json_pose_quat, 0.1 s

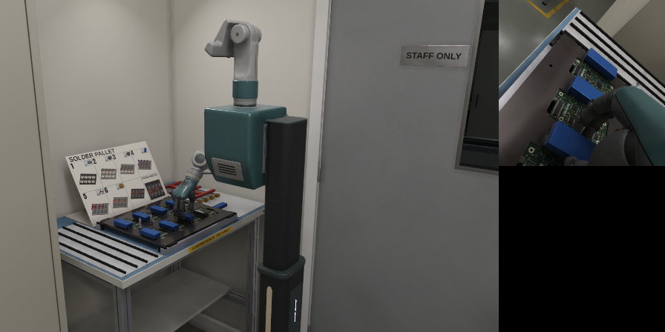R 417 -133 56, 1 0 -100, 3 100 0, 24, tips 15 27 124, 24 66 126, 7 66 126, -10 43 56, -22 42 50. Base. Camera -653 1017 669, 54 -80 -26, -83 -56 2
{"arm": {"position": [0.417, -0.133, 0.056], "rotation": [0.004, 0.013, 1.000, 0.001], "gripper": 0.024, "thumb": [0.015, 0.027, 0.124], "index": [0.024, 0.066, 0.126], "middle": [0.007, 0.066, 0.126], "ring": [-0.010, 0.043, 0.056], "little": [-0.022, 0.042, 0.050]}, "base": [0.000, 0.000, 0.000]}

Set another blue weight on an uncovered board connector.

{"arm": {"position": [0.417, -0.133, 0.051], "rotation": [0.003, 0.016, 1.000, 0.001], "gripper": 0.009, "thumb": [0.017, 0.046, 0.119], "index": [0.023, 0.056, 0.123], "middle": [0.006, 0.057, 0.122], "ring": [-0.010, 0.044, 0.056], "little": [-0.021, 0.041, 0.051]}}
